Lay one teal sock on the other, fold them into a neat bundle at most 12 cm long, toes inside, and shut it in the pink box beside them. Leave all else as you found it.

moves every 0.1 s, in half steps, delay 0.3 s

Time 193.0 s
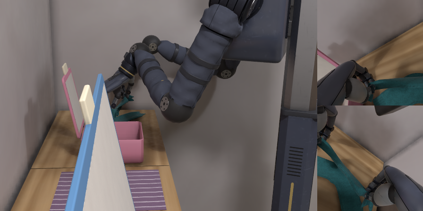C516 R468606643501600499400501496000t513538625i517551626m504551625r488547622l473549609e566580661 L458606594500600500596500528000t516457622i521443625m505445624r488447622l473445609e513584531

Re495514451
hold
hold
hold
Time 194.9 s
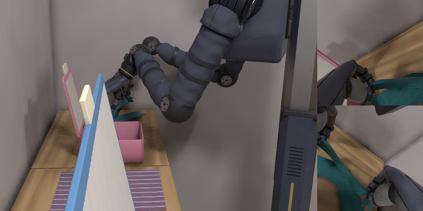C516 R467608643501600500400501496000t513538625i517551626m504551625r488547622l473549609e566586647 L458608594500600500596500528000t516457622i521443625m505445624r488447622l473445609e514584531

R504514502 L502516498
R504514502 L504516500
R506516503 L506516503
R508516501 L508514501
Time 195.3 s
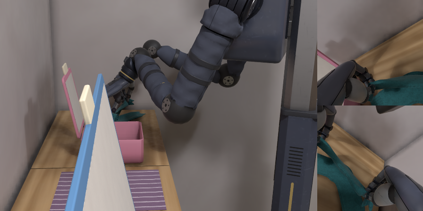C516 R468611643500600500400500497000t513538625i517551626m504551625r488547622l473549609e568586648 L459611594500600500596500529000t516457622i521443625m505445624r488447622l473445609e515584530

R510516501 L510514501
R512514499 L512516501
R512514499 L512516501
R512514501 L512514501
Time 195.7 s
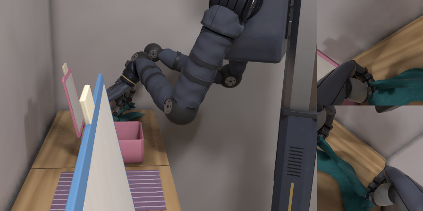C516 R469614644500600500400500497000t513538625i517551626m504551625r488547622l473549609e570586648 L460614594500600500596500529000t516457622i521443625m505445624r488447622l473445609e516585530

R510514503 L512514501
R510514501 L510514501
R512514501 L510512501
R510512501 L510512501
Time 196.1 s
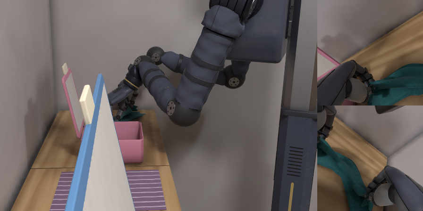C516 R472617644500600500400500497000t513538625i517551626m504551625r488547622l473549609e573587648 L462617595500600500596500529000t516457622i521443625m505445624r488447622l473445609e518586529

R510510503 L510510501
R510508503 L508508501
R508508501 L508508501
R506506501 L508508501
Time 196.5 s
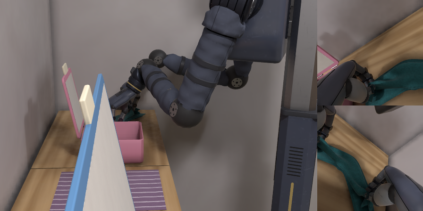C516 R474620644500600500400500497000t513538625i517551626m504551625r488547622l473549609e576588648 L464620595500600499596500529000t516457622i521443625m505445624r488447622l473445609e520587529

R506506501 L508506501
R504502500
hold
hold
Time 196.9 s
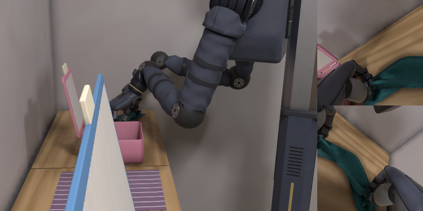C516 R475621645500600500400500497000t513538625i517551626m504551625r488547622l473549609e578588648 L466622595500600500596500529000t516457622i521443625m505445624r488447622l473445609e521587529

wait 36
R500502500 L500502498
R500504500 L500504498
R500506500 L500506498
R502508500498500498500 L500506498
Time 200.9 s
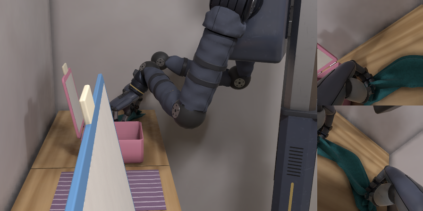C516 R476621645500600500400500497000t513538625i517551626m504551625r488547622l473549609e578588648 L466622595500600500596500529000t516457622i521443625m505445624r488447622l473445609e522587529

R502508500 L500506498
R500506500 L500506498
hold
L500502500
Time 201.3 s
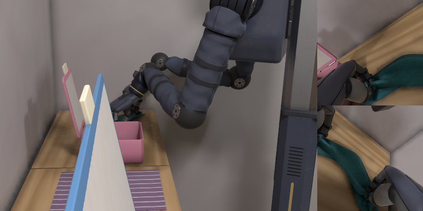C516 R476623645500600500400500497000t513538625i517551626m504551625r488547622l473549609e578588648 L467623595500600500596500529000t516457622i521443625m505445624r488447622l473445609e522587528

R500500500 L500502500
hold
hold
hold
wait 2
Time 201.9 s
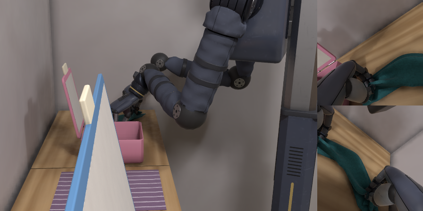C516 R476623645500600500400500497000t513538625i517551626m504551625r488547622l473549609e578588648 L467624595500600500596500529000t516457622i521443625m505445624r488447622l473445609e522588528

Rm501493497l500501500
Rt504515494i503492497m500501499r499507501l499506501 Lt500495498i499503498m500497500r499494501l499495501
Rt503496499i504509501m500512500r499521502l498517501 Lt499511502i500492501m499488502r499485501l498488501
Rt502483499i503520500m500517500r499521500l499524500 Lt499521503i500485501m499486501r500481500l500483500
R500502500t501480500i501520500m500521500r501515499l501519499 Lt499524503i500484501m499484501l500488500
Ri501517499m500513500r501507498 Lt500515501i500485500m500487500r501492499l501491499
Rt500494500i500507499m500506500r501506499l501505499 Li500490500m500490500l501495499
Ri500502500 Lt500501500i500493500m500493500
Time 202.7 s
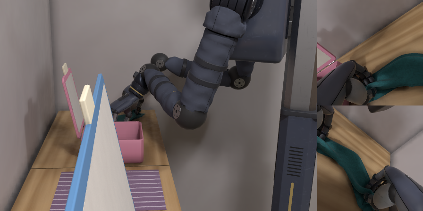C516 R476623645501600500400501497018t515531624i521563626m504564625r486566623l471568610e578588648 L467624595500600500596500529020t515470624i521435625m504434625r487432622l471432610e522588528

Lm500496501
Ri500499500 Li500498500m500499501l500499500
Lt500499500i500500501
Li500501501m500501501
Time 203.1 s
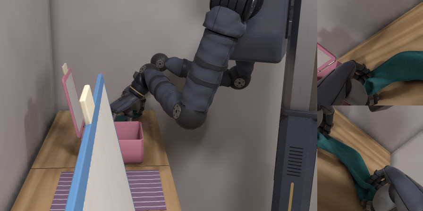C516 R476623645501600500400501497039t515520624i521574625m504573625r488573621l472576609e578588648 L467624595500600500596500529042t515480624i521423625m504423625r488427622l473425609e522588528

R500502500 Li500502501m500502501
Li500502500m500503501
Li500503500
R500502500 Lm500503500
Li500503500
R500502500 L502500500m500502500
R500502500
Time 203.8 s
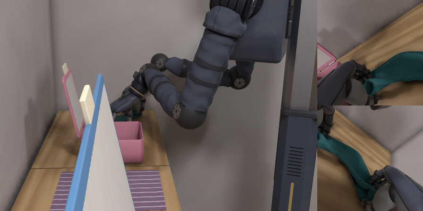C516 R476623645500600500400500497038t515520624i521573625m504573625r488574621l472576609e578588648 L466624595500600500596500529039t515479624i521425626m504425626r488427622l472424609e522588528

L500502500m500501499
R500502500 L500502500
hold
Li500500499
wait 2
Ri500501501
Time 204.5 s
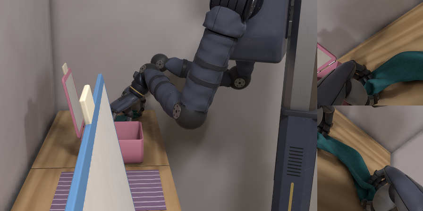C516 R476624645500600500400500497038t515520624i521573625m504573625r488574621l472576609e578588648 L467624594500600500596500529037t515479624i521428625m504428625r488427622l472424609e522588528

hold
L500498500m500499501
R500494498 L500492500i500500501
R500486498 L500486502
R500478498i501500500 L500478502
R500472498i500500499 L500474500
R500468498 L500470500502502500500
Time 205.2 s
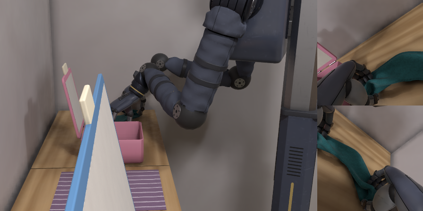C516 R476623644501600500400501497038t515520624i521573626m504573625r488574621l472576609e578588648 L467623594500600500596500529037t515479624i521427625m504427626r488427622l472424609e522588528

R502468496 L500468500502504500500
R508470497500504500500 L502468498500508500500
R513470495500506500500 L504468496500514500500
R517472494500506500500 L507470493500516500500
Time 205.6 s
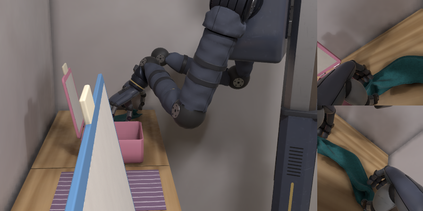C516 R476617644500600500400500497038t515520624i521573625m504573625r488574621l472576609e577588648 L467617595500600500596500528037t515479624i521427626m504427626r488427622l472424609e522587529

R521474492500506500500 L507470491500516500500
R523478492500506500500 L509474491500516500500
R523482494500506500500 L509476491500514500500
R520486496 L509482493500510500500
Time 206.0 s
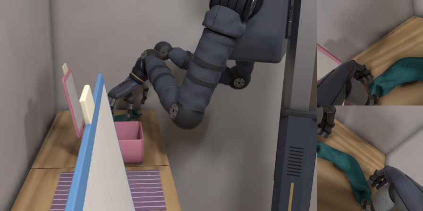C516 R479611643500600500400500501038t515520624i521573625m504573625r488574621l472576609e578588648 L468610594500600500598500519037t515479624i521427626m504427626r488427622l472424609e520587526

R517488496500504500500 L505486492500508500500
R510494497 L503492494
hold
hold
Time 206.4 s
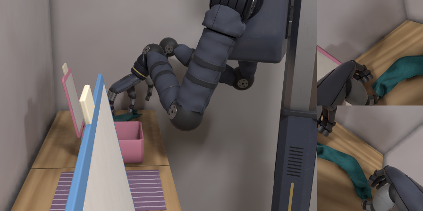C516 R484607642500600500400500505038t515520624i521573625m504573625r488574621l472576609e581588647 L469606592500600501600500509037t515479624i521427626m504427626r488427622l472424609e519587523

R500500500 L500500502t500499500i500502500m500502500r500501500l500502500
R510500499 L498498504500506500500t500497499i500503499m500502499r500502500e488494497
R520500498500498500500 L495498506498510500500t501491499i500506499m500503499
R528500499 L493498507500514500500t500499500i500501500m500501500
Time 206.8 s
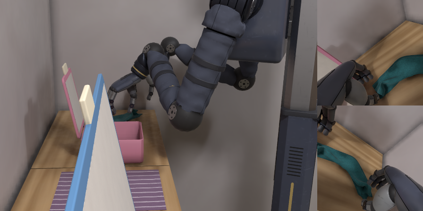C516 R484607641500600500400500506038t515520624i521573625m504573625r488574621l472576609e582589646 L469605591500600500600500508037t515479624i521427626m504427626r488427622l472424609e519587522

R532502499 L491496509500516500500i500499500
R538500498502498498500 L491494509500516500500
R543500496 L491496509500518500500
R547502495500498500500 L491496511500520498500
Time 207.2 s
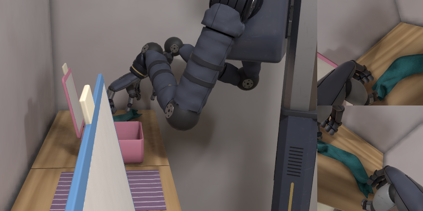C516 R489607641500600500400500505038t515520624i521573625m504573625r488574621l472576609e586588647 L468605593500600500600500500029t516474624i521431625m504429625r488428621l472426609e517586521

R549502495500498500500 L491496511500520498500
R549500495500496500500 L491496513500522500500
R549500495 L491498513500524500500
R547502495 L493498513500524500500
